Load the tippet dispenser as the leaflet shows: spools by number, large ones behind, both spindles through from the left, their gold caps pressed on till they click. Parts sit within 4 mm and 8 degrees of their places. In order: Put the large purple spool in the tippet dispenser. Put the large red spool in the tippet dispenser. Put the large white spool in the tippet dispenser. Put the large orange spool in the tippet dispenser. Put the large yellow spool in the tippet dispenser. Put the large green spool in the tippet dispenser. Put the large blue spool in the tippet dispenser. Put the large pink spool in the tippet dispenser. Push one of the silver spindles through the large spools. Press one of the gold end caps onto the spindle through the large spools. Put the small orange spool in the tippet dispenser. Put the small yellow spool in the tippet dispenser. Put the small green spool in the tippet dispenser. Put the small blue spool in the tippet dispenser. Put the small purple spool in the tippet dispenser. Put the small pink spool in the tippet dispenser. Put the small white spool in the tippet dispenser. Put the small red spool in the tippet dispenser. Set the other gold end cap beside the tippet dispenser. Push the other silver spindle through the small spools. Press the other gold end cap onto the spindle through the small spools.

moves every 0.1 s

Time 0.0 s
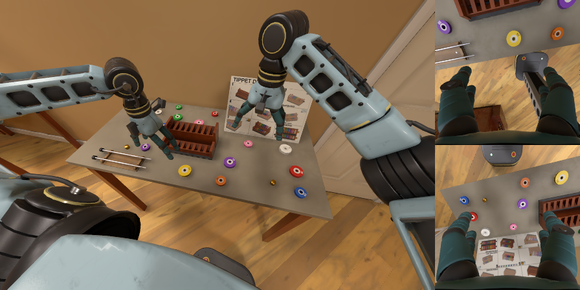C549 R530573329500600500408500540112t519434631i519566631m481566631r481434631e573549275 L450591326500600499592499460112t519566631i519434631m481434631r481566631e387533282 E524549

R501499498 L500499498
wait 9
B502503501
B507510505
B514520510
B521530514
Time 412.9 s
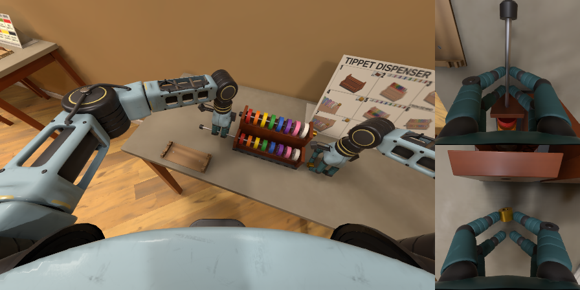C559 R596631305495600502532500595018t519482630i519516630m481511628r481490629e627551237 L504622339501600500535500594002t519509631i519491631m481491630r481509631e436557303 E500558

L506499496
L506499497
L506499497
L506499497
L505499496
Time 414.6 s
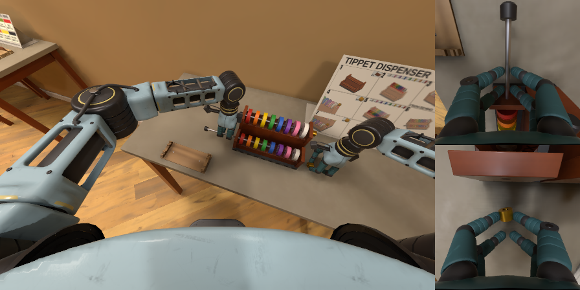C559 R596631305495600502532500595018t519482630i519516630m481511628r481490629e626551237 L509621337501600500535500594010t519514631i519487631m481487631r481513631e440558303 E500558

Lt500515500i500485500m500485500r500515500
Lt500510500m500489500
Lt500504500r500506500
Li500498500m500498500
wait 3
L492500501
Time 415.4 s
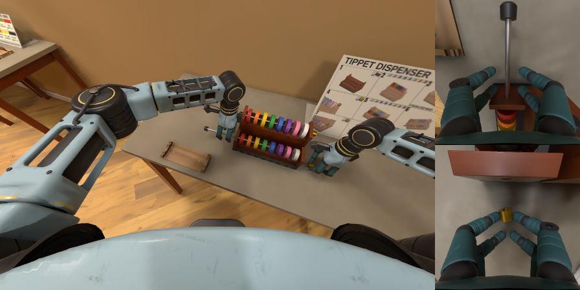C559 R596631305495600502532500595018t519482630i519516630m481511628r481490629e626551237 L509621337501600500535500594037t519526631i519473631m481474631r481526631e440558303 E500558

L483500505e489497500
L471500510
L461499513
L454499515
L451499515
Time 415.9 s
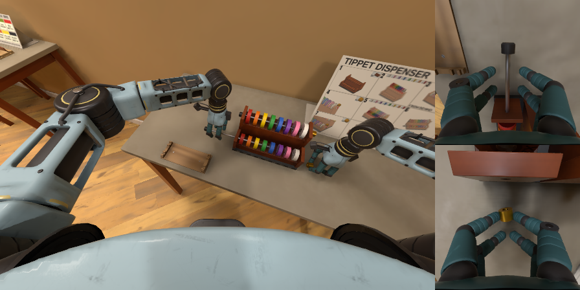C559 R596632305495600502532500595018t519482630i519516630m481511628r481490629e626551237 L498622341501600500535500594037t519526631i519473631m481474631r481526631e431557303 E500558

L451500516
L452501517
L459501515e479497495
L469500511
L481500506501500501500
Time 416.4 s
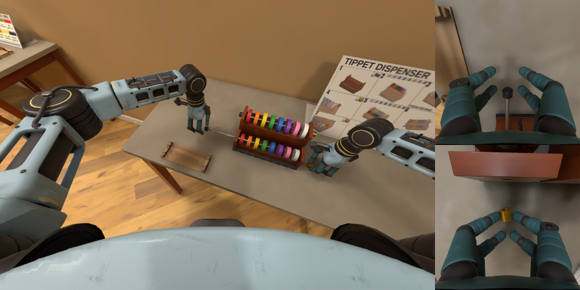C559 R596632305495600502532500595018t519482630i519516630m481511628r481490629e627551237 L480622348502600500535500594037t519526631i519473631m481474631r481526631e420557300 E500558

hold
hold
L499499499
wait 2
Lt500495500i500505500m500505500r500495500
hold
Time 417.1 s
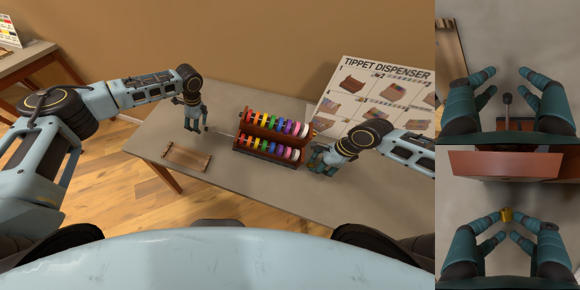C559 R596632305495600502532500595018t519482630i519516630m481511628r481490629e627551237 L478622349501600501535499594035t519525631i519474631m481474631r481526631e419556300 E500558

Lt500495500i500505500m500505500r500495500
Lt500495500i500505500m500505500r500495500
Lt500495500i500505500m500505500r500495500
Lt500495500i500505500m500505500r500495500
Lt500495500i500505500m500505500r500495500
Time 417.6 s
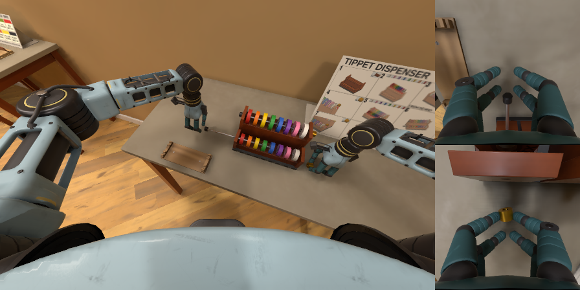C559 R596632305495600502532500595018t519482630i519516630m481511628r481490629e627551237 L478622349501600501535499594019t519517631i519482631m481482631r481518631e419556300 E500558

Lt500495500i500505500m500505500r500495500
Lt500495500i500505500m500505500r500495500
Lt500495500i500505500m500505500r500495500
Lt500495500i500505500m500505500r500495500
Lt500495500i500505500m500505500r500495500
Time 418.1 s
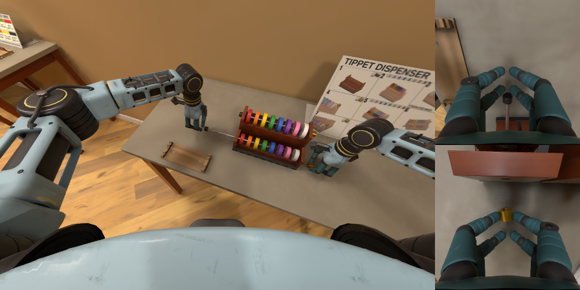C559 R596632305495600502532500595018t519482630i519516630m481511628r481490629e627551237 L478622349501600501535499594004t519509631i519489631m481489631r481511631e419556300 E500558

Lt500495500i500505500m500505500r500495500
Li500505500m500505500r500495500
L500499498t500497499i500505498m500504498r500495498
L501499498t500492496i500513494m500512494r500488494
L502499497t500486493i500520489m500520489r500480489
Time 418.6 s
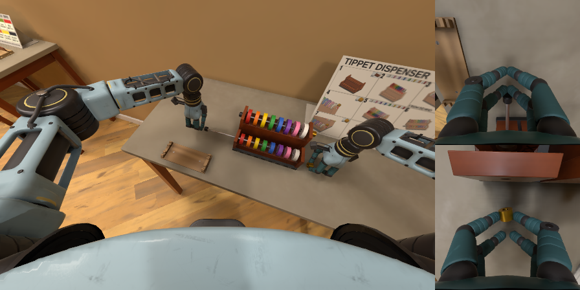C559 R596632305495600502532500595018t519482630i519516630m481511628r481490629e627551237 L478622348501600501535499594000t519505631i519493631m481494631r481506631e419556300 E500558

L504499497t500485492i500523487m500522487r500478487
L505500497
L506500497m500521488
L505500497
L505499497
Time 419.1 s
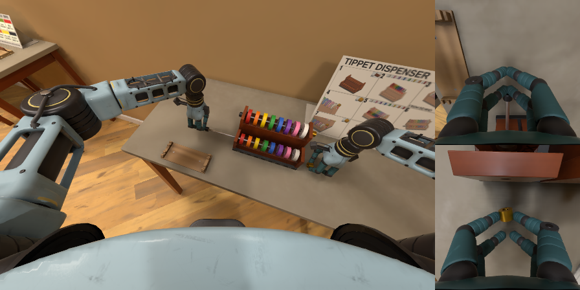C559 R596632305495600502532500595018t519482630i519516630m481511628r481490629e627551237 L480622348501600501535499594000t519504630i519494631m481495630r481505630e420557300 E500558

L506499496
L506499496
L506499496
L506499497
L506499496
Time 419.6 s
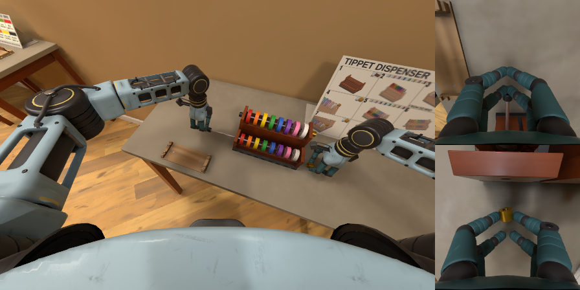C559 R596632305495600502532500595018t519482630i519516630m481511628r481490629e627551237 L483622347501600501535499594000t519504630i519494631m481495630r481505630e422557301 E500558

L506499496
L506499496
L506499496
L506499496
L506500496
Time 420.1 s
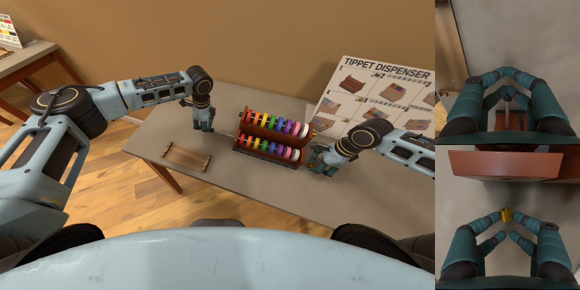C559 R596632305495600502532500595018t519482630i519516630m481511628r481490629e627551237 L486622345501600501535499594000t519504630i519494631m481495630r481505630e423557301 E500558

L506500496
L506500497
L505499497
L505499497
L506500496
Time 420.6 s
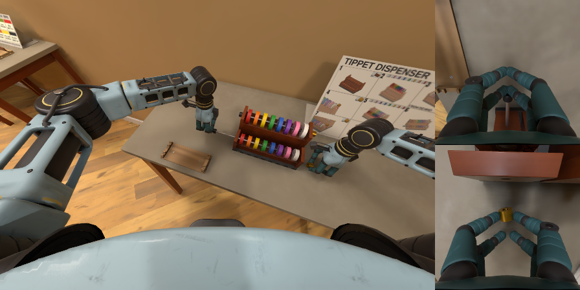C559 R596632305495600502532500595018t519482630i519516630m481511628r481490629e627551237 L489622344501600501535499594000t519504630i519494631m481495630r481505630e425557302 E500558

L507500497
L507500497
L506499497
L505500496
L505500496
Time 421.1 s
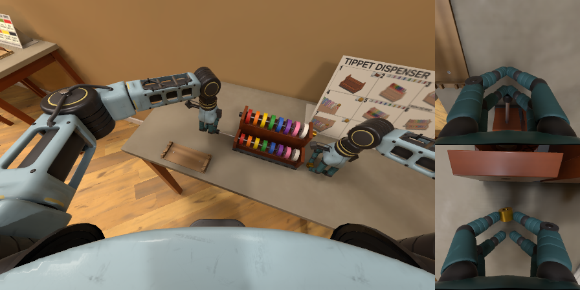C559 R596632305495600502532500595018t519482630i519516630m481511628r481490629e627551237 L492622343501600501535499594000t519504630i519494631m481495630r481505630e427557302 E500558

L506500496
L507500497
L507499497
L506499497
L506499497
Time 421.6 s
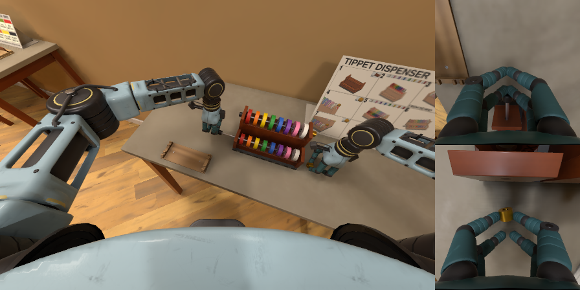C559 R596632305495600502532500595018t519482630i519516630m481511628r481490629e627551237 L495622342501600501535499594000t519504630i519494631m481495630r481505630e429558302 E500558

L506499496
L506499496
L506499496
L506500496
L506500496
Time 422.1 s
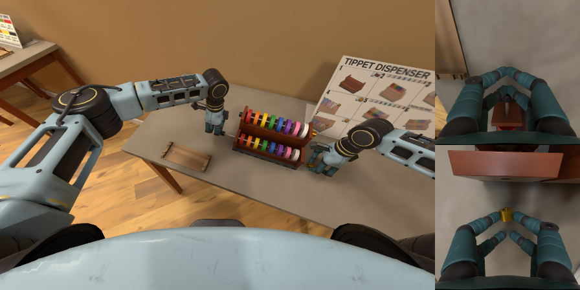C559 R596632305495600502532500595018t519482630i519516630m481511628r481490629e627551237 L498622341501600501535499594000t519504630i519494631m481495630r481505630e431558303 E500558

L506499496
L506499496
L506499496e506497501
L505500496
L505500496
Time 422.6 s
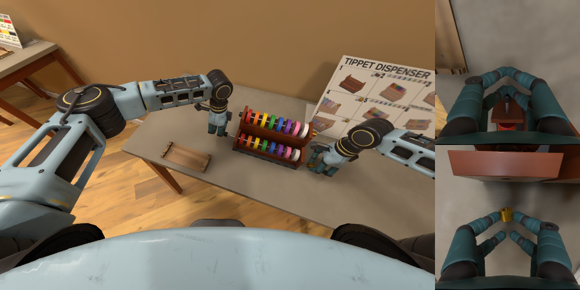C559 R596632305495600502532500595018t519482630i519516630m481511628r481490629e627551237 L500622340500600501535499594000t519504630i519494631m481495630r481505630e434557303 E500558

L506499497
L506499497
L506499497
L506499496
L506500496
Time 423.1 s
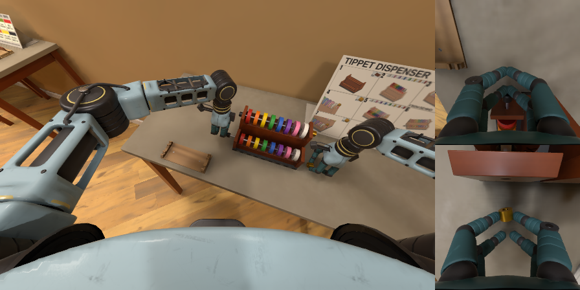C559 R596632305495600502532500595018t519482630i519516630m481511628r481490629e627551237 L503622339500600501535499594000t519504630i519494631m481495630r481505630e436557303 E500558

L506500496
L505500496
L505499496
L505499496
L506499497
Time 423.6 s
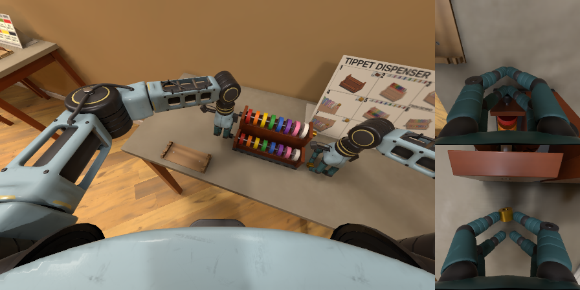C559 R596632305495600502532500595018t519482630i519516630m481511628r481490629e627551237 L506622338501600501535499594000t519504630i519494631m481495630r481505630e438557303 E500558

L506499497
L506499496
L506499496
L506499496
L506499496
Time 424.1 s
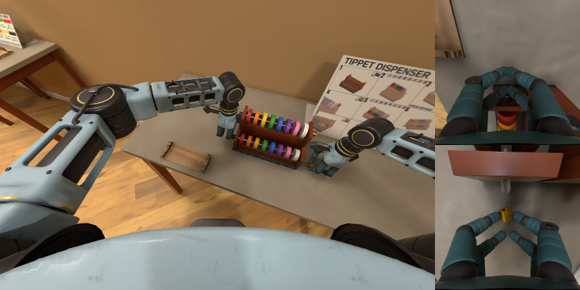C559 R596632305495600502532500595018t519482630i519516630m481511628r481490629e627551237 L509622337500600501535499594000t519504630i519494631m481495630r481505630e440557303 E500558

hold
L499499499
hold
hold
hold
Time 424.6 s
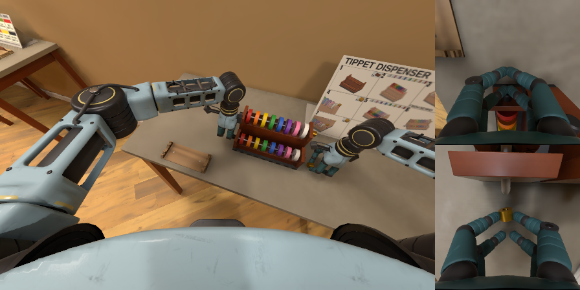C559 R596632305495600502532500595018t519482630i519516630m481511628r481490629e627551237 L509622337500600501535499594000t519504630i519494631m481495630r481505630e440557303 E500558

hold
hold
Rt500503500i500494498
Rt500501500i500498499
Rt500499500i500501500m500501500r500499500
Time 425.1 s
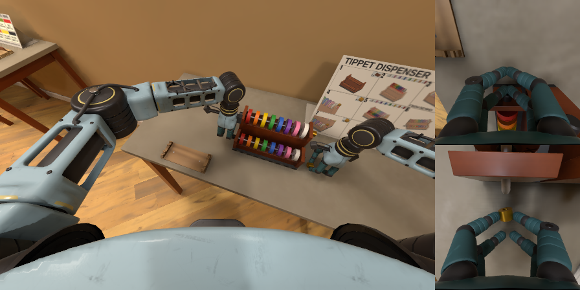C559 R596632305495600502532500595018t519481631i519516630m481511628r481490629e627551237 L509622337500600501535499594000t519504630i519494631m481495630r481505630e440557303 E500558

Rt500497499i500503500m500503500r500497500
hold
Rt500498500i500502500
R499499499500499500500t500500501i500503500m500506501r500494501
R500499500500496500500t500500501m500507502r500493502
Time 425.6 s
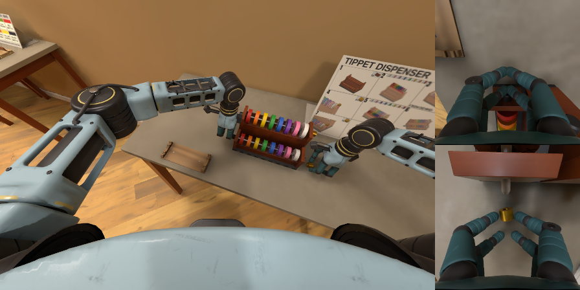C559 R596632305495600502532500595025t519478630i519519630m481514629r481486629e627551237 L509622337501600501535499594000t519504630i519494631m481495630r481505630e440557303 E500558

R500500500500492500500i500502501r500493502
R501500501500489500500m500504502
R501500501500488500500m500503501r500497501
Rt500499500i500501500
hold
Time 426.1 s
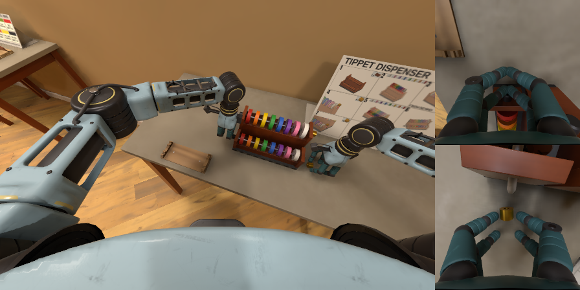C559 R596632306495600501519500598027t519478631i519522631m481521631r481479631e627551238 L509622337501600501535499594000t519504630i519494631m481495630r481505630e440557303 E500558

Rr500499500
Rm500502500r500499500
Rm500502501
Rr500499500
hold
Rt500501500i500499500m500500501r500500501
Rt500505500i500495500m500495500r500504500
Rr500505500
Rt500505500i500495500m500494500r500505500
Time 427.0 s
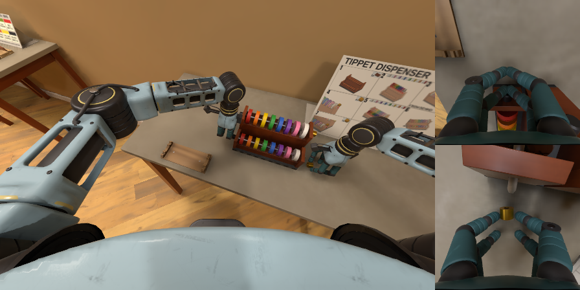C559 R596632306495600501518500598021t519481631i519519631m481519631r481481631e627551238 L509622337501600501535499594000t519504630i519494631m481495630r481505630e440557303 E500558

Rt500505500i500495500m500494500r500505500
Rt500499500i500500499m500495500r500505500
Rt500499500i500500499m500494500r500505500
Rm500494500r500505500
Rm500494500r500505500
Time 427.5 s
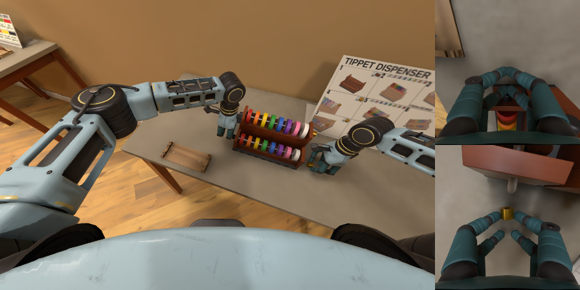C559 R596632306495600501518500598021t519481631i519518631m481513631r481488631e627551238 L509622337501600501535499594000t519504630i519494631m481495630r481505630e440557303 E500558

Ri500501501m500494500r500505500
Rm500494500r500505500
Rm500494500r500505500
Rt500504499i500495499m500496498r500504499
Rt500508498i500490497m500492496r500508496
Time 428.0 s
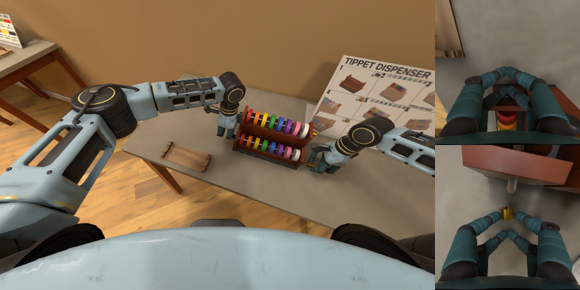C559 R597632306495600501518500598021t519482631i519519632m481507632r481493632e627551238 L509622337501600501535499594000t519504630i519494631m481495630r481505630e440557303 E500558

Rt500508497i500488496m500490495r500509495
hold
hold
R500498499t500506498
R499496499
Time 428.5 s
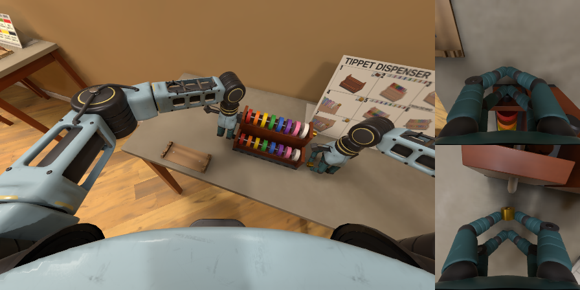C559 R596632305495600501518500598017t519484630i519518631m481506631r481494630e627551238 L509622337501600501535499594000t519504630i519494631m481495630r481505630e440557303 E500558

R500494499501500500500
R499491498502501500500
R499490498504502500500
R498490498505503499500
R498490498507505499500
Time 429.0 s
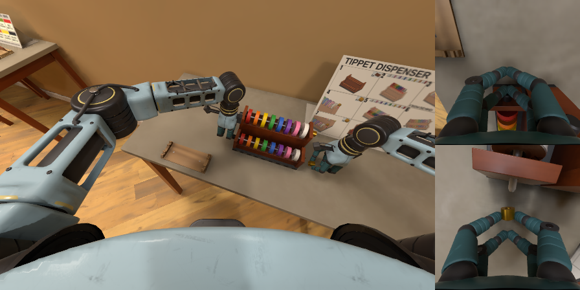C559 R596629305495600504520497598017t519484630i519518631m481506631r481494630e627551235 L509622337501600501535499594000t519504630i519494631m481495630r481505630e440557303 E500558

R497491498507506498500
R496491497508506498500
R495491496508506498500
R494492497508506499500
R493492497508506499500
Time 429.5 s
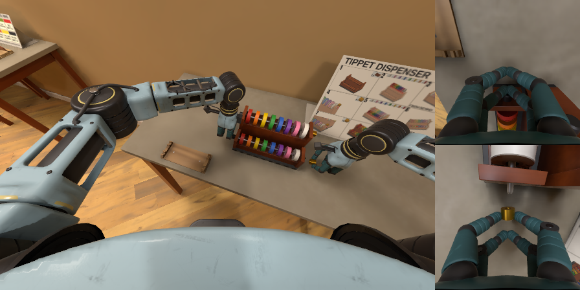C559 R595625305499599515528485595017t519484630i519518631m481506631r481494630e627549229 L509622337501600501535499594000t519504630i519494631m481495630r481505630e440557303 E500558

R492493498508505499500
R493494499507505499500
R494495499505504499500
R495497499504503500500
R497498499
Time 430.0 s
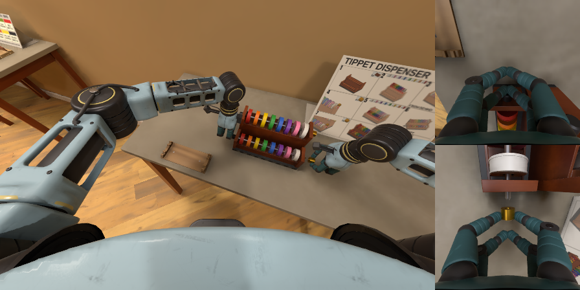C559 R593623305502597524534477591017t519484630i519518631m481506631r481494630e626549226 L509622337501600501535499594000t519504630i519494631m481495630r481505630e440557303 E500558

hold
hold
R498498499
R497498500500500499500
R496497500
R495498501
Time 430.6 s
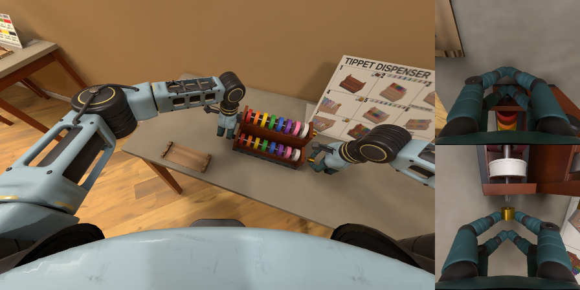C559 R592622305502597525534476591017t519484630i519518631m481506631r481494630e626549226 L509622337501600501535499594000t519504630i519494631m481495630r481505630e440557303 E500558

R494498501
R494497501
R495497500
R496498500
hold
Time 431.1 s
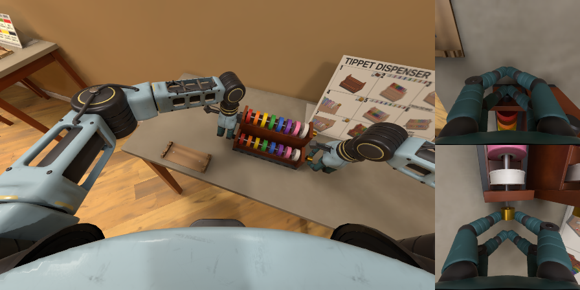C559 R590622306502597525534475591017t519484630i519518631m481506631r481494630e626549228 L509622337501600501535499594000t519504630i519494631m481495630r481505630e440557303 E500558

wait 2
R499499499
hold
R498499499
R496499499
R495499500
R494499500
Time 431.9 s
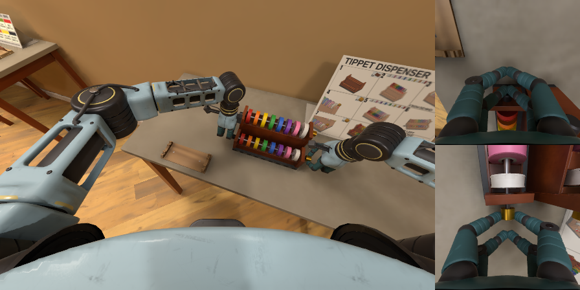C559 R589622306502597525534476591017t519484630i519518631m481506631r481494630e626549229 L509622337501600501535499594000t519504630i519494631m481495630r481505630e440557303 E500558

R494499501
hold
hold
hold
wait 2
R499498499
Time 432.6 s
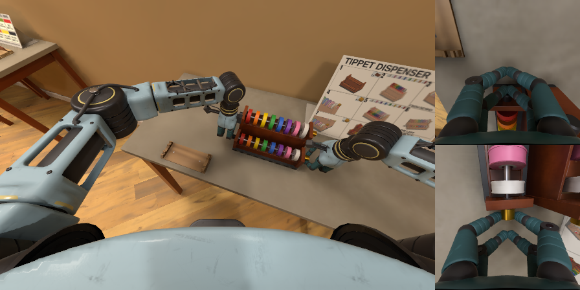C559 R588622307502597525534476591017t519484630i519518631m481506631r481494630e627549230 L509622337501600501535499594000t519504630i519494631m481495630r481505630e440557303 E500558

hold
hold
hold
Rt500510497i500481492m500484492r500515492
Rt500517493i500473486m500476485r500524485
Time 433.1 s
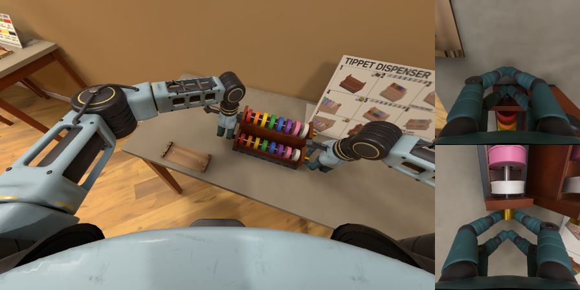C559 R588622307502597525534476591017t519484631i519517631m481506631r481494630e627549230 L509622337501600501535499594000t519504630i519494631m481495630r481505630e440557303 E500558

Rt500518492i500471485m500474483r500526484
R498499499
Rt500518492
R497499499
hold
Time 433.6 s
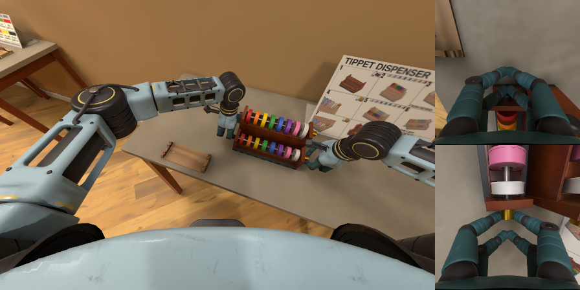C559 R587622307502597525534476591015t518485630i519516631m481505630r481495630e627550230 L509622337500600501535499594000t519504630i519494631m481495630r481505630e440557303 E500558

hold
R497499499
hold
R497499499
R496498499
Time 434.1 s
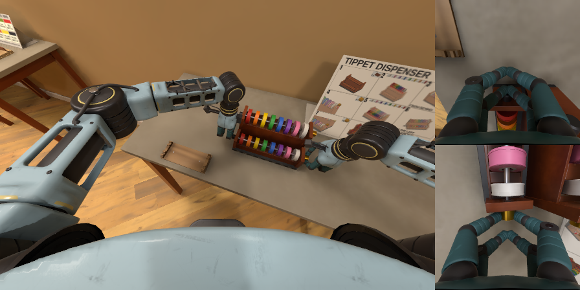C559 R587622307502597525534475591015t518485630i519516631m481505630r481495630e626550231 L509622337500600501535499594000t519504630i519494631m481495630r481505630e440557303 E500558

R496498499
R496498499
R499499499 L499499499
hold
hold
hold
